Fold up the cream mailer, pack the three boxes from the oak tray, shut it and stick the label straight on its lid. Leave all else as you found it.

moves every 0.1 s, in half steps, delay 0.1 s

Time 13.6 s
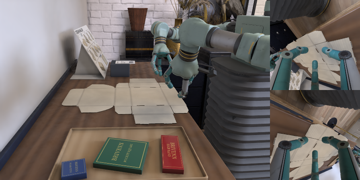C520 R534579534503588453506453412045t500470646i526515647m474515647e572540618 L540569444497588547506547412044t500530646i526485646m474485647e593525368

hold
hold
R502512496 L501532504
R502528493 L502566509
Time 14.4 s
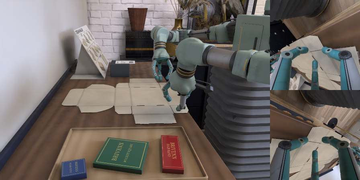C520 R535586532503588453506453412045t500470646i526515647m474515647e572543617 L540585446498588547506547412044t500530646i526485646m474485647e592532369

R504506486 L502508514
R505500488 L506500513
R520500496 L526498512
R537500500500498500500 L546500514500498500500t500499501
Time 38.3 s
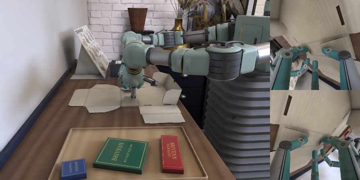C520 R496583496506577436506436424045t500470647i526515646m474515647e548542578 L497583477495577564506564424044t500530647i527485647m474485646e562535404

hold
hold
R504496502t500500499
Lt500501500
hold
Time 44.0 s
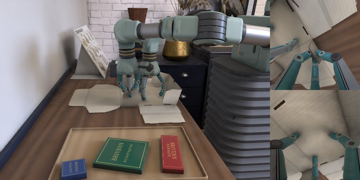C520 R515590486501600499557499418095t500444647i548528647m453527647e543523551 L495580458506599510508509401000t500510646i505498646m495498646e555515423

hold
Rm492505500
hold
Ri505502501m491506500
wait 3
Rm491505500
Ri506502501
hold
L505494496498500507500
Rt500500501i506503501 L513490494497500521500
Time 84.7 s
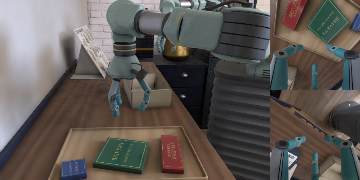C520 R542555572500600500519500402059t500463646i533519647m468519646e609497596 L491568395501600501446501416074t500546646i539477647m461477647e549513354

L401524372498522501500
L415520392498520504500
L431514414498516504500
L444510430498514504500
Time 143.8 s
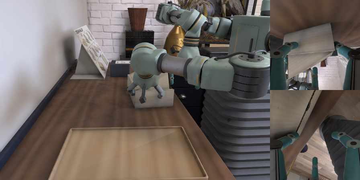C520 R552572473495600499598505517103t500441646i552529646m448530646e539506541 L512574460509564577408534482104t500561647i552471646m448470647e568538378

R497498500t500494500 L505498503498504504500t500494500
R494496499 L507500502497506505500t500493500
R492496499 L507500502496508508500
R492496499 L506500501496508508500
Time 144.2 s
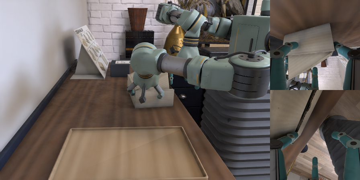C520 R551572473495600499598505516104t500439647i552529646m448530646e539506541 L512574460509565576407533483104t500561646i552471646m448470647e568537378

hold
Rt500496499
hold
Lm501500500
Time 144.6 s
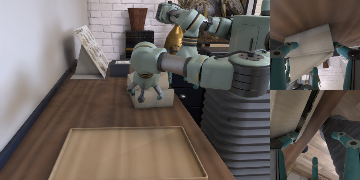C520 R550572472494600499598506516104t500439647i552529646m448530646e539506541 L512575459509566575406529485104t500560646i552471646m447470647e567537378

Lt500493501
Rt500497499 L505498503498502501500
R501502502 L507500502497506505500
R503504503 L507502502495510512500
R504506502 L508504501493512516500t500493500m502499500
R507506502 L507506499491512518500m504498500
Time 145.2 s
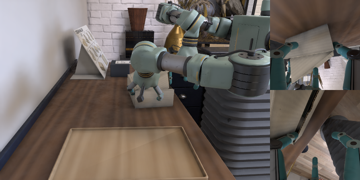C520 R551572472494600499598506517104t500440646i552529646m448530646e539506541 L512575459508567573404525488104t500560647i552471646m445472646e567537378

R507504502t500496500 L507508499490512519500
R510502502 L507508499490512519500m507498501
R510500502 L507508499491512518500m509498501
L506508501492510515500m510498501
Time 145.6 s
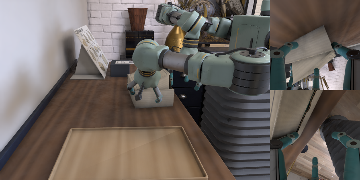C520 R552573473494600499598506517103t500441647i552529646m448530646e539507541 L512576458505572570401515492105t500558647i552471646m442472646e568536378

Lt500497499m511498501
Lm512498501
Lm514498501
R501496502 Lt500499500
Lm515497501
R504496502 L506504501495504504500t500500501m516497502
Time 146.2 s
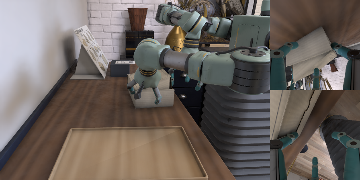C520 R552573473494600499598506517104t500440647i552529646m448530646e539507540 L512577458504573568401510495104t500557646i552471646m442472646e568535378

R510494502 L504506499495506509500t500500501m517497502
R515492503 L505510496492508515500t500501500m518496501
R521488503 L505514496490510522500
R526488507t500499499 L505514496488512526500t500501500
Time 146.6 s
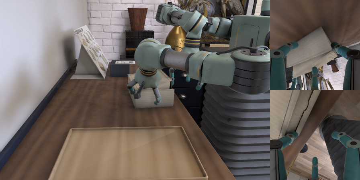C520 R553573473494600499598506516105t500438647i552529646m448530646e539507540 L512577458503574567400507497101t500558647i552471646m451469647e568535377

R528490505t500503500 L503512497487510529500m506498499
R526492507 L503510497489508527500t500501500m504498499
R518494503 L503508500491504520500m502498500
R511496504 L504508502493502514500m502499500
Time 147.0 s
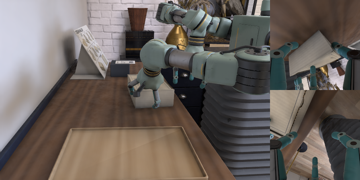C520 R558571473494600499598506517105t500439646i552529646m448530646e539506540 L512580457494579562400491502100t500559647i552471646m456467647e570534375

Lm502499501
Lm501500501
Lm501500501
L502508506m501501501
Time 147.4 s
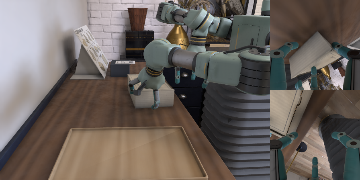C520 R559571473494600499598506517104t500440646i552529646m448530646e539506540 L512580456491579561401486503101t500560646i552471646m452468646e571534374

Lm501502501
hold
L503504503497500503500m502502501
R503498503 Lm503502501
Lm503502501
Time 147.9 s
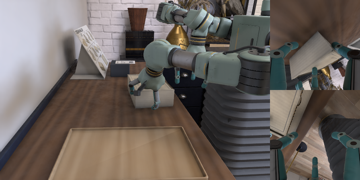C520 R559571474494600499598506517104t500440646i552529646m448530646e539506540 L512580456491579560401485504103t500559646i552471646m448469647e571534375

hold
R501498504 Lm504502501
L501502504
hold
Lm505502500
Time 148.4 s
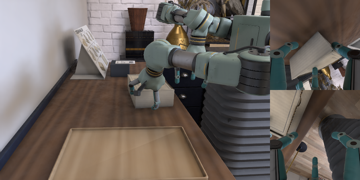C520 R559571474494600499598506517104t500440646i552529646m448530646e539506540 L512580456491579560401485504104t500560646i552471646m447469647e571534374

R503496503 L500500503497500497500
R505492506 L497498503501500492500m505503500
R509486514 L493488495501500492500
R511480525 L490474488
R511478532 L495454481494496499500m502501500
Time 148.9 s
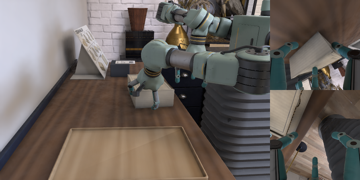C520 R559570475494600499598506516104t500440646i552529646m448530646e539505541 L512580456494579561401489504102t500560646i552471646m450471647e570534376

R510476536 L502440477486492499500m498499500
R511478538 L511432475478490495500m497498500
R509478539 L515432474474490493500
R508474550 L523434468464486491500m498499500
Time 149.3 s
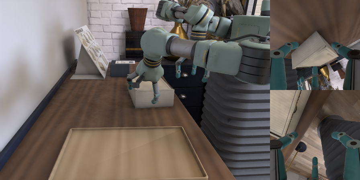C520 R561567481494600499598506516104t500440646i552529646m448530646e540502546 L511571452493583555400491501101t500560646i552471646m450471647e570527375

R508468566 L532438457451480489500
R509466576 L540444448444476486500
R507470577 L542456447446476485500
R503480557 L531472459460482489500
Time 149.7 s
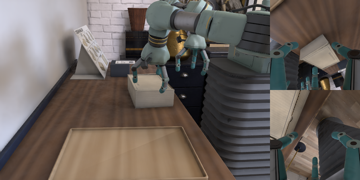C520 R562562491494600499598506517104t500440646i552529646m448530646e541499557 L516561444495595531400497492103t500560646i552470646m449470647e570511377

R503490531
L505496493
L503500497
hold
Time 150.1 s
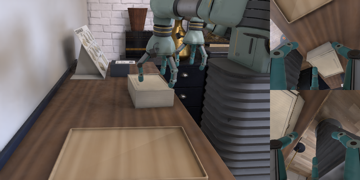C520 R562559499494600499598506517104t500440646i552529646m448530646e543498565 L520558438498599514401500484103t500560646i552470646m449470647e570504379

hold
R504496502
Re500506503 Le498498507
hold
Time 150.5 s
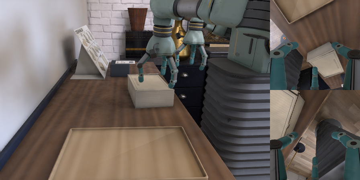C520 R562559498494600499598506517104t500440646i552529646m448530646e543498565 L520558438498599514401500484103t500560646i552470646m449470647e570504379

Re503510503 Le498504507
R501496502e505508503 L501496502e498510507
Re507512505 Le499514508
Re509512505 Le499514508
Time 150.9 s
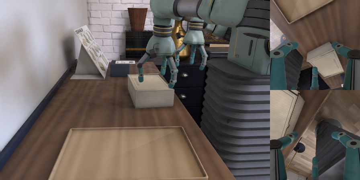C520 R562559498494600499598506517104t500440646i552529646m448530646e543499565 L520558438498599514401500484103t500560646i552470646m449470647e571504379

Re509514505 Le501514510
Re509514505 Le501516510
R501496502e511516504 Le499518511
Re512516505 Le500520513
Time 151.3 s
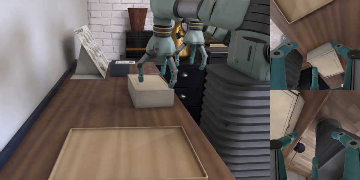C520 R562559498494600499598506517104t500440646i552529646m448530646e545501566 L520558438498599514401500484103t500560646i552470646m449470647e571506380

Re514518504 Le500520513
Re514518504 Le502520514
Re515518503 Le502520514
Re515520503 Le502522514
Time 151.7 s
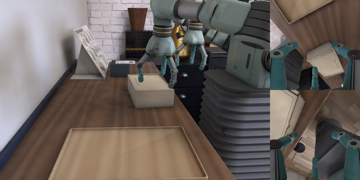C520 R562559498494600499598506517104t500440646i552529646m448530646e547504566 L520558438498599514401500484103t500560646i552470646m449470647e572510382

Re515520503 Le503522516
Re517520502 Le501520517
Re517520502 Le503520519
Re517522502 Le503522519
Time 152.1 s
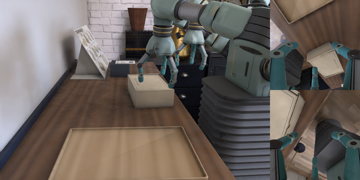C520 R562559498494600499598506517104t500440646i552529646m448530646e550507567 L520558438498599514401500484103t500560646i552470646m449470647e573513384

Re518522500 Le503522519
R503498500e518522500 Le502522522
Re520522499 Le502522522
Re520522499 Le504522523
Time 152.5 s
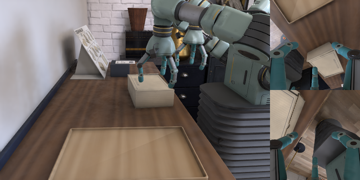C520 R562559498495600499598506516104t500440646i552529646m448530646e554511567 L520558438498599514401500484103t500560646i552470646m449470647e574517387

Re520522499 Le504522523
Re520522499 Le502522524
Re522522498 Le503522526
R501500502e519522497 Le502520524
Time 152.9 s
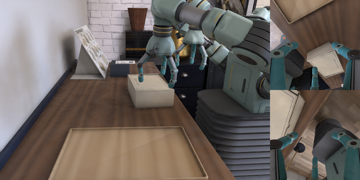C520 R562559498494600499598506517104t500440646i552529646m448530646e558514567 L520558438498599514401500484103t500560646i552470646m449470647e576521390

Re516518497 Le502516522
Re512514498 Le501512517
Re509512498 Le499510514
L503500503
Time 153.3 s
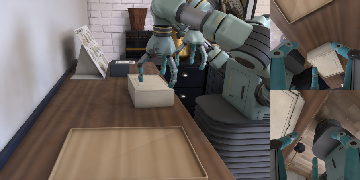C520 R562559498494600499598506517104t500440646i552529646m448530646e561517566 L520558438498599514401500484103t500560646i552470646m449470647e577524393

Re503508497 Le496508508
hold
L503500500
hold
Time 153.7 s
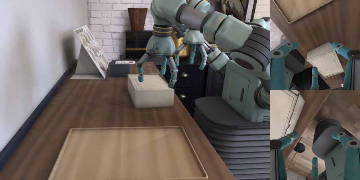C520 R562559498494600499598506517104t500440646i552529646m448530646e562519566 L520558438498599514401500484103t500560646i552470646m449470647e577525395

hold
hold
R485512560501478510500t500504500i495498500m504498500 L488500523495500504500t500495500i496502500m503502500
R464522613503456519500t500512500i488494500m511494500 L476500540491498508500t500487500i489506500m510506500
R448520637502450527500m511494500 L471500553489498509500t500488500
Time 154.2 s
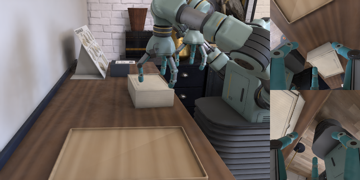C520 R561560500493600499598507520103t500440646i551529646m448530646e563519568 L520558438497599513401499484102t500559646i551471646m449470647e577525395

R444508614502458530500t500509500i489494500m511494500 L477498548491500508500i489506500m510506500
R442496587504466533500t500505500i490494500m510494500 L481500534494500508500t500496500i489506500m510506500
R442492574505468535500t500504500i490494500m510494500 L484500524495500507500t500494500i490506500m510506500
R439490574507468536500t500510500i490494500m510494500 L484500524495500507500t500489500i490506500m511506500
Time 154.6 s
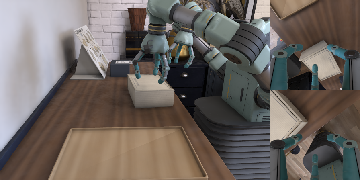C520 R550562522476597496586523546076t500452646i538522646m461523646e570524591 L514558447492599507402494484075t500547647i539478646m460477647e573523403

R436490577508470538500t500512500i491495500m510494500 L483500530492500506500t500488500i490506500m511506500
R436490579509470539500t500512500i496498500m504497500 L483500530492500506500t500488500i496502500m505503500
R436492579511472541500t500507500i497498500m504497500 L483500530492498506500t500495500i496502500m505503500
R438492578512472542500t500505500 L483500527495498507500t500495500i497502500m503502500
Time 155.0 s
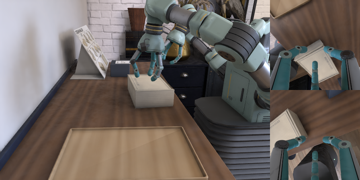C520 R537561535456589493568539562051t500464646i528516646m472516647e577530604 L511558451489599503402489484049t500534647i528484646m472484647e571523409

R439492577514474545500t500502500i498498500m503498500 L485500528495500507500t500498499i496502499m505503499
R442490577516474544500t500508498i490494497m511494497 L483500527495500507500t500491497i489507496m512507495
R442496580517478546500t500503499i497498499m504498499 L483498527494500505500t500498500i498501500m503502499
R444522591520486546500t500508498i491495497m509495497 L490498519495500504500t500494499i493504498m507504498
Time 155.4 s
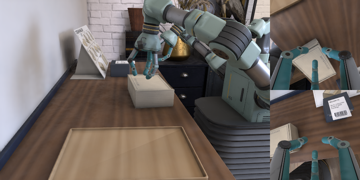C520 R525559549435575490544549576043t500469646i525514646m475514646e585540617 L507559456485599499402485484038t500529646i523487646m477487646e569522415

R447556605521494547500t500497501i505503502m495503501 L496498508t500503502i505497503m494496503
R451578614524500548500m494503502 Li504498502m495497502
R456580607523502546500m493504502 Li505497502
R472554573516502531500i503502501
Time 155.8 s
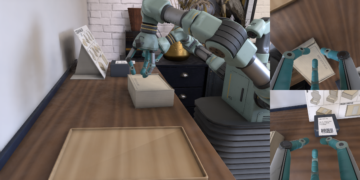C520 R514566568416554494525548584039t500471646i523513646m477513646e595558629 L505559459484599497403483484036t500527646i522487646m478487646e568522418

R489524533507502515500
hold
hold
hold
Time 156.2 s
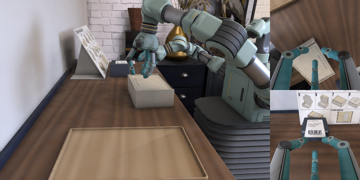C520 R509573578410543498519545587045t500470646i526515647m474515647e602568633 L505559459483599497403483484040t500529647i525486647m476486647e568522418

hold
hold
hold
R502496496
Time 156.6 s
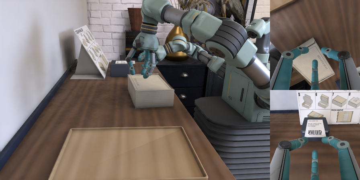C520 R509573577410543498520545587045t500470646i526515647m474515647e602568633 L505559459483599497403483484040t500529647i525486647m476486647e568522418

hold
hold
hold
R470494502
R442492502
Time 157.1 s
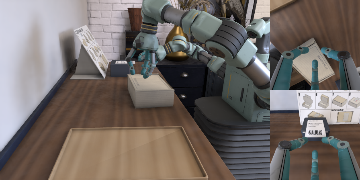C520 R509573577410543498520546587045t500470646i526515647m474515647e601568633 L505559459483599497403483484040t500529647i525486647m476486647e568522418

R433492501
R452496499
R476496499
R489496499
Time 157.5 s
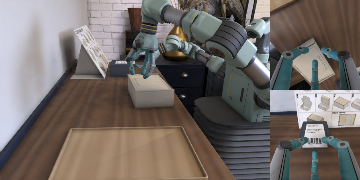C520 R499573577410543498520545587045t500470646i526515647m474515647e596566631 L505559459484599497403483484040t500529647i525486647m476486647e568522418

hold
hold
hold
hold
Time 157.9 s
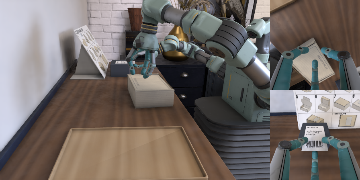C520 R497573578410543498520546587045t500470646i526515647m474515647e594566630 L505559459483599497403483484040t500529647i525486647m476486647e568522418

R503498497t500504500i496497500m504498500
R503500497e504494502
R502502499t500504500i495497500m504498500
R502502499t500504500i495498500m504498500
Rt500504500i495498500m504498500
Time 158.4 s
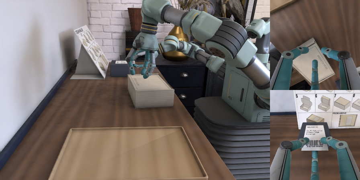C520 R498573577410543498520545587037t500473646i523513647m477513647e595565630 L505559459483599497403483484040t500529647i525486647m476486647e568522418

Rt500504500i495498500m504498500
Rt500504500i495497500m504498500
Rt500504500i495497500m504497500
Rt500504500i495497500m504497500
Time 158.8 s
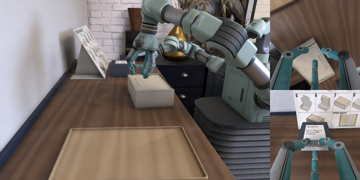C520 R497574577410543498520546587027t500478646i517510647m481511647e595565630 L505559459483599497403483484040t500529647i525486647m476486647e568522418

Rt500504500i495497500m504497500
Rt500504500i495497500m505498500
Rt500504501i495497500m505498500
R503492497t500504501i495497500m505498500
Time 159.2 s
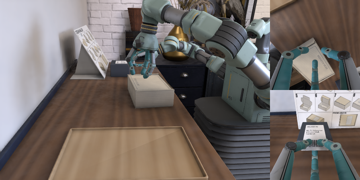C520 R497574577410543498520546587016t500483646i512507647m486508647e595565630 L505559459483599497403483484040t500529647i525486647m476486647e568522418

R504488499t500505500i495497500m505497500
R506480498t500506500i495497500m505497500
R509476498t500506499i495497499m505497499
R512468498t500505500i496498499m506497499
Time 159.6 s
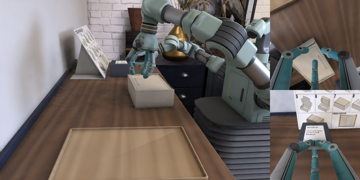C520 R498572578410543498520546587005t500488647i507504648m490506647e595565630 L505559459483599497403483484040t500529647i525486647m476486647e568522418

R514458498t500506500i497499499m504498499
R514446498t500503499i494497497m505497497
R509440498t500506496i490494494m509494494
R506434498i489494493m510493493
